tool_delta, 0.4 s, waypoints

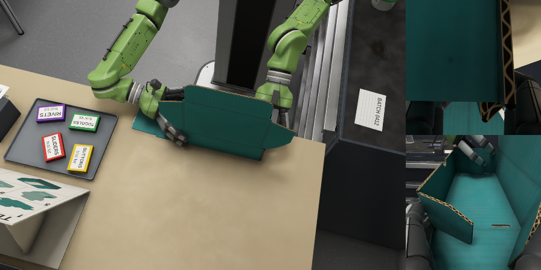R -11 814 492, 94 26 -24, -24 -4 -97, 126, tips 18 -69 148, 18 88 137, -18 85 140, -18 -70 148. L 171 787 399, -19 61 -77, 97 0 -24, 10, tips 18 15 142, 18 -11 141, -18 -7 139, -18 15 143. Base. Camera 841, 2 88 47, 100 -2 0

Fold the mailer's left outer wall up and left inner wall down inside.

R500500500500499498500t500503501i500493504m500491505r501513503 L511500509499501499490t500496499i500502500m500502500r500496498 B500500500
